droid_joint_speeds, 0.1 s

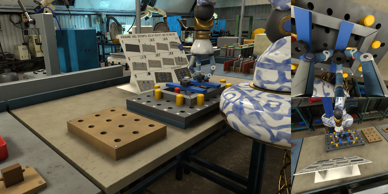R joints 29 19 -35 133 20 33 71, 220 -289 99, 0 -1 -100, -88 -48 0, 32, tips 0 -25 145, 20 11 146, -20 11 146. Torso joints 594. Base. Camera 432 638 298, 2 -96 -29, -100 -1 -2

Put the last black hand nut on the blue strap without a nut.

[-0.27, 0.12, -0.38, -0.03, 0.40, 0.13, 1.39, 0.88, 0.000, 0.000, 0.000, 0.000, 0.000, 0.000, 0.000, 0.000, 0.000, 0.000, 0.000, 0.000, 0.00]
